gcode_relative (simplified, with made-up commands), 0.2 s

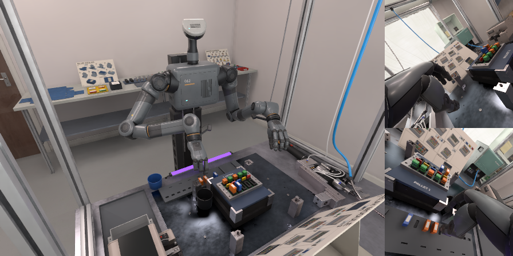R 491 -153 107, 0 0 -100, 99 -15 0, 19, tips 17 22 124, 26 71 125, 6 44 75, -13 40 67. L 549 204 164, 42 -20 -88, -81 35 -47, 55, tips 17 -11 124, 27 -82 125, 6 -83 125, -16 -84 121. Base. Camera 1126 -445 692, -82 33 -47, 38 92 -3

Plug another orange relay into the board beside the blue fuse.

T1 G91 G1 X-8.2 Y-3.4 Z-28.4 A0.0 B0.0 C0.0 S19.5
T2 G91 G1 X0.0 Y0.0 Z0.0 A0.0 B0.0 C0.0 S55.2
